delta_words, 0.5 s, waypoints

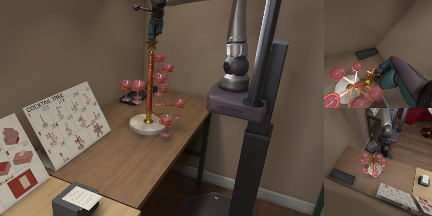R -37 281 1472, -1 100 0, -11 0 99, 0, tips 14 39 124, 23 52 125, 1 52 124, -10 43 56, -22 42 51. Base. Camera 775, 2 41 91, 100 -6 0

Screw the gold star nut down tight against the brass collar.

R right 2 cw 23t504531484i497485493m504487492r500499500l501500501 B500500500
